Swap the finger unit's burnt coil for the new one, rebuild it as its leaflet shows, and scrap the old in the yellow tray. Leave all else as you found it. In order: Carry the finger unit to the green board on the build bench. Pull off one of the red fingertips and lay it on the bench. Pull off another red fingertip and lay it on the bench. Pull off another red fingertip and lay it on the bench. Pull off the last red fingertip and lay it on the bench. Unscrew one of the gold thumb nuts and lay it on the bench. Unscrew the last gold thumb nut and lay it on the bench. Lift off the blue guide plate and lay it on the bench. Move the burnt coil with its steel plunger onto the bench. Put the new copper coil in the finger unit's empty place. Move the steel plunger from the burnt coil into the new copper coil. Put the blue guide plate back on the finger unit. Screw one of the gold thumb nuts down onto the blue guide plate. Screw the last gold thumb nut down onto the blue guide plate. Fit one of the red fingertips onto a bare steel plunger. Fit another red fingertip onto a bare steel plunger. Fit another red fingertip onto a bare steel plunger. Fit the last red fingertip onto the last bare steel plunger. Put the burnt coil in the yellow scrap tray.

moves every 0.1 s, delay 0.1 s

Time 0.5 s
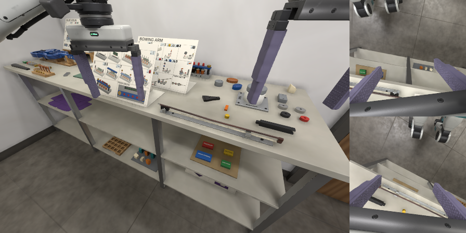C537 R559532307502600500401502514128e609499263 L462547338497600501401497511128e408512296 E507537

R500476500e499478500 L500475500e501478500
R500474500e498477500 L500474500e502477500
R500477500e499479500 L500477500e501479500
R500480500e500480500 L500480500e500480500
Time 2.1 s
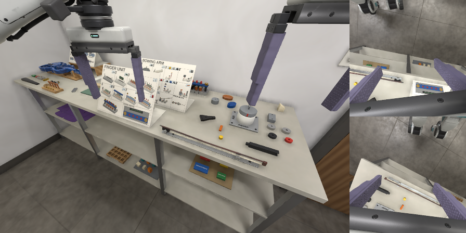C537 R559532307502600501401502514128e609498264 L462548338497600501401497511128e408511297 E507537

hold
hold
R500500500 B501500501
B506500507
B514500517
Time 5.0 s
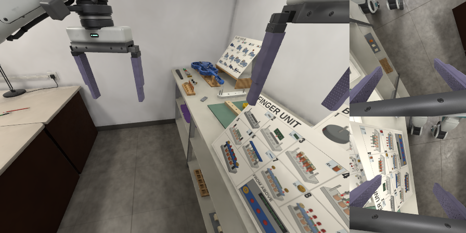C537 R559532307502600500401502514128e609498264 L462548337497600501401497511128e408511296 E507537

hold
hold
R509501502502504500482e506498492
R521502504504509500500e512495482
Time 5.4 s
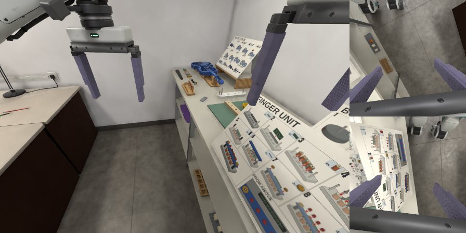C537 R559533307502600501401502515128e609498263 L462547337497600501401497511128e408511296 E507537

R536503507506515500500e519494472
R546504509507519500500e522495465
R552504510508521501500e524503467
R554503510508522502500e524512472
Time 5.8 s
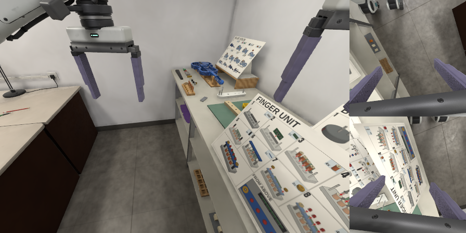C537 R576534310503600509408499538110e617496252 L462547337497600501401497511128e408511297 E507537

R554503509508522502500
R554503508508522502500
R554503507507522503500
R554503506506522503500
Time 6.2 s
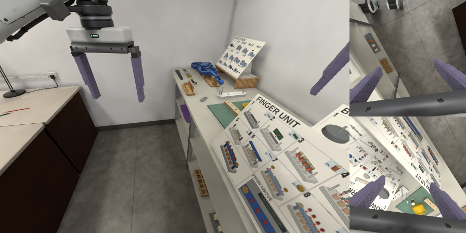C537 R600536313503598520426489566110e627503241 L462548337497600501401497511128e408511296 E507537

R554504504505522503500
R554504502504522504500e509511484
R554504500503521505500e507509486
R554503498503521505500e505507490
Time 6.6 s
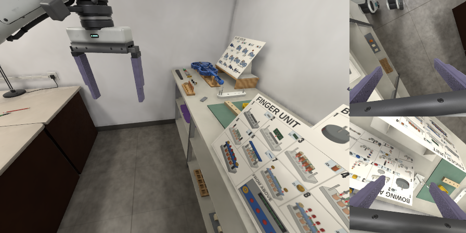C537 R624537314504597525453480586110e632510234 L462548337497600501401497511128e408511296 E507537

R553504495501522504500
R552503492500522504500
R552505489500522505500
R552507486500522505500
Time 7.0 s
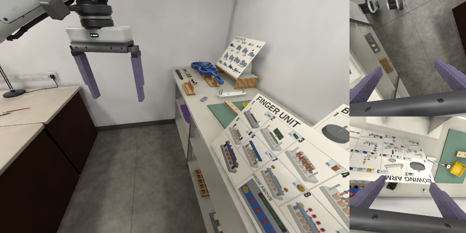C537 R647539311505597525485476596110e634512231 L462547337497600501401497511128e408511296 E507537

R550510483499522505500
R548513481498522505500
R546516478499523506500
R543519475500523506500
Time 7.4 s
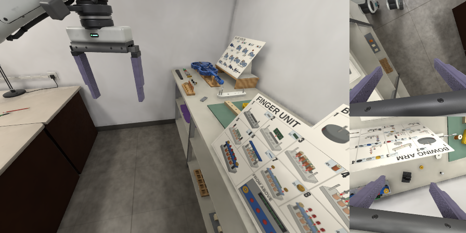C537 R668544303504597522520478595110e634514230 L462547337497600501401497511128e408511296 E507537

R539524473500523506500
R536527472500523506500
R532530471502523506500
R529532470503523507500
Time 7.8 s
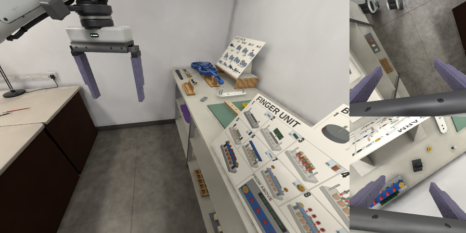C537 R685555290501598522554481582110e636519227 L462547337497600501401497511128e408511296 E507537

R526534469503523507500
R524536470504523507500
R522537470504522508500
R520537469504521509500
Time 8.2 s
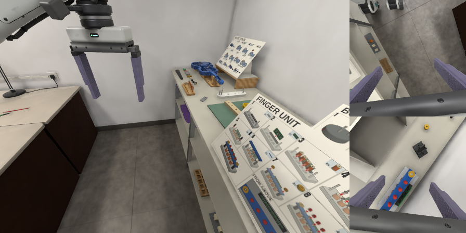C537 R695571277498596527581485557110e639528218 L462547337497600501401497511128e408511296 E507537

R518536471505521508500
R516534473505519507500
R513528477504515507500
R509522482503512505500
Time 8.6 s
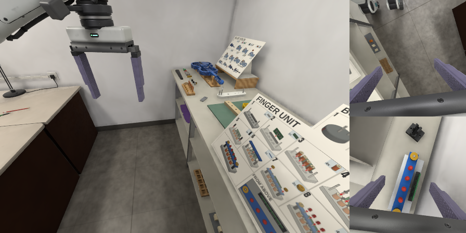C537 R702586265495594535595494529110e639536210 L462547338497600501401497511128e408511297 E507537

R506516488502509504500
R505511492501506503500
R503505496500503501500
hold
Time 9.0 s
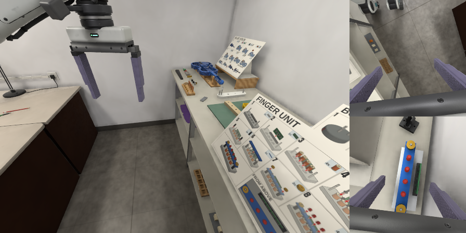C537 R704593260494592538598499517110e639538208 L462547338497600501401497511128e408511297 E507537

hold
hold
R500514503
R499528506
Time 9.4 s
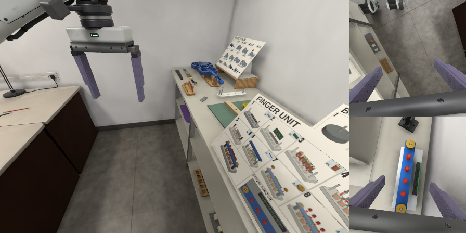C537 R704593260495592538599499517110e639538208 L462547337497600501401497511128e408511296 E507537

R499532507
R500529507501501500500
R500526507
R499525506
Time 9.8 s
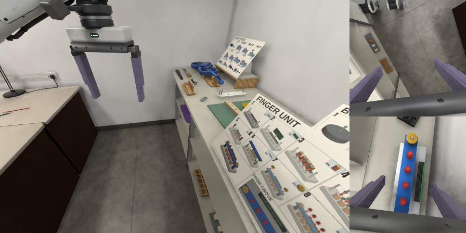C537 R704607263495592538599499516110e639539208 L462547337497600501401497511128e408511296 E507537

R500523506
R500520505
R499517504
R499515503
